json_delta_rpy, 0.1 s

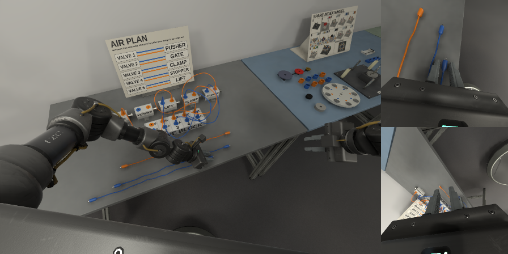R 471 -344 248, 41 28 -87, -89 -6 -45, 22. L 496 -26 19, 34 -62 -71, -88 -48 0, 22. Base. Camera 123 10 748, 59 8 -81, 14 -99 0

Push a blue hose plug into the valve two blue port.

{"left": {"position": {"x": 0.0, "y": -0.3, "z": -0.2}}}
